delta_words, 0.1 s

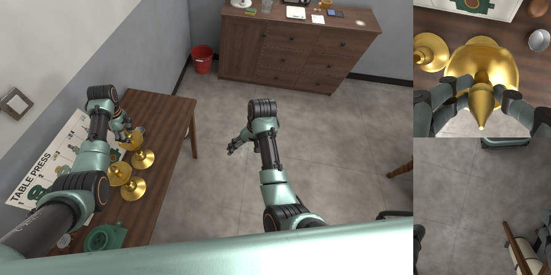R 165 675 376, 0 100 0, -100 0 -10, 126, tips 0 -75 146, 12 74 147, -12 74 147. L -333 683 445, 0 100 1, 11 -1 99, 20, tips 0 20 146, 12 -18 147, -12 -17 147. Base. Camera 1693, 0 84 54, 100 0 0

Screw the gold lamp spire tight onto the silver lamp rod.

R right 0 L left 1 up 1 cw 9 close 17t500482492i500512495m500512495 B500500500
